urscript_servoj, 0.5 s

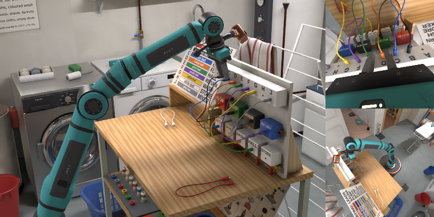R joints 23 19 46 4 98 -12, 788 -294 375, 27 -5 -96, 17 99 0, 29. Camera -379 -1627 932, 50 78 -37, 83 -56 -4
servoj([0.4035, 0.3361, 0.8071, 0.0661, 1.7184, -0.2139])
rq_move(189)

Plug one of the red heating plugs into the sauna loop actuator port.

servoj([0.5532, 0.0443, 1.3546, 0.1780, 1.2533, -0.3589])
